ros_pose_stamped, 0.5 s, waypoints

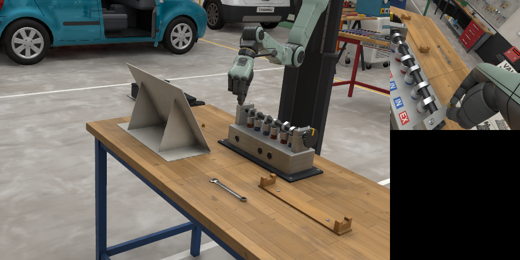R 670 -254 1047, -1 0 -100, 98 -20 -1, 0, tips 20 43 148, 22 69 150, 8 54 76, -14 52 67. Base. Camera 2388 -58 1549, -92 -20 -35, -23 97 7
pose: {position: {x: 0.6705, y: -0.2542, z: 1.0473}, orientation: {x: -0.776, y: -0.631, z: 0.003, w: 0.004}}
gripper: {position: 0.0000}
thumb: {thumb_x: 0.0202, thumb_y: 0.0434, thumb_z: 0.1479}
index: {index_x: 0.0217, index_y: 0.0692, index_z: 0.1497}
middle: {middle_x: 0.0082, middle_y: 0.0538, middle_z: 0.0759}
ring: {ring_x: -0.0142, ring_y: 0.0517, ring_z: 0.0669}
base: {forward: 0.0000, left: 0.0000, turn_left: 0.000}

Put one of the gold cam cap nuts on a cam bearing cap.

pose: {position: {x: 0.6700, y: -0.2526, z: 1.0449}, orientation: {x: -0.882, y: -0.472, z: 0.003, w: 0.004}}
thumb: {thumb_x: 0.0245, thumb_y: 0.0645, thumb_z: 0.1399}
index: {index_x: 0.0246, index_y: 0.0507, index_z: 0.1428}
middle: {middle_x: 0.0081, middle_y: 0.0539, middle_z: 0.0759}
ring: {ring_x: -0.0142, ring_y: 0.0518, ring_z: 0.0668}
base: {forward: 0.0000, left: 0.0000, turn_left: 0.001}
